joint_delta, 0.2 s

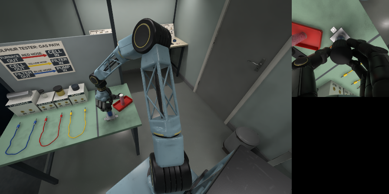R joints 32 39 43 106 -35 48 -87, 700 -2 954, 0 0 -100, -43 90 0, 51, tips 0 -36 175, 30 23 176, 0 39 178, -30 24 176. Torso joints 505. Camera 5 152 1662, 57 -45 -69, -62 -79 0

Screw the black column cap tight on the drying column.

R462478446503547481709485t500530490i500494498m500476494r500491497
